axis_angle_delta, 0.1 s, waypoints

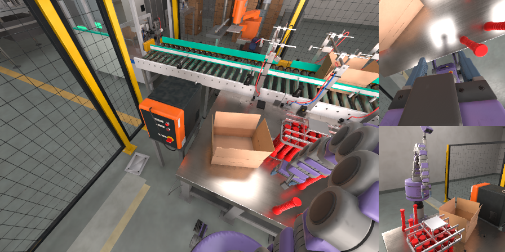R 494 -86 941, 16 -2 -99, -12 -99 0, 71. Base. Camera 41 179 1650, 56 31 -76, 49 -87 0

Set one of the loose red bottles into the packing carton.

position: -1.9 -4.1 -1.9; rotation: -0.18 -0.81 -0.55 6.3
